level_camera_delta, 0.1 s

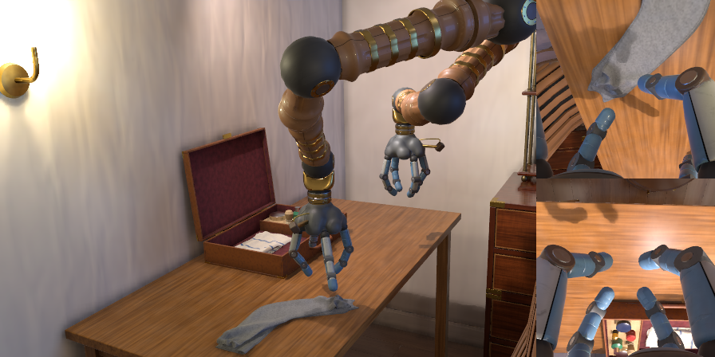R 410 506 1772, 0 100 0, -97 0 -25, 52, tips 0 -36 179, 36 0 179, 0 36 179, -36 0 179. L 109 596 1382, 1 100 0, -100 1 -9, 50, tips 0 35 179, 144 0 160, 0 -35 179, -145 0 159. Base. Camera 1484, -1 25 97, 100 5 0

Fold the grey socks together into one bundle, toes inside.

R502500501500500500501t500499500i500500500m500500500r500500500 L501518499500500500500t500500500i502500498m500499500r497500498 B500500500
